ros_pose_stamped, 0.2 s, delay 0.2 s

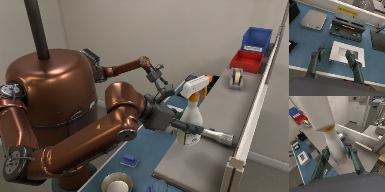R 743 -70 1408, 49 68 -54, 81 -59 0, 51. L 345 617 1057, 71 0 -71, 0 -100 0, 74. Camera 917 -644 1864, -44 73 -52, 86 51 -1
right_pose: {position: {x: 0.7430, y: -0.0702, z: 1.4082}, orientation: {x: -0.783, y: -0.399, z: -0.425, w: 0.217}}
right_gripper: {position: 0.0515}
left_pose: {position: {x: 0.3452, y: 0.6174, z: 1.0565}, orientation: {x: 0.924, y: 0.000, z: 0.382, w: 0.000}}
left_gripper: {position: 0.0743}

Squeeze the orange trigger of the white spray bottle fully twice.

right_pose: {position: {x: 0.7407, y: -0.0700, z: 1.4123}, orientation: {x: -0.783, y: -0.399, z: -0.426, w: 0.217}}
right_gripper: {position: 0.0365}
left_pose: {position: {x: 0.3445, y: 0.6177, z: 1.0565}, orientation: {x: 0.924, y: 0.000, z: 0.382, w: 0.000}}
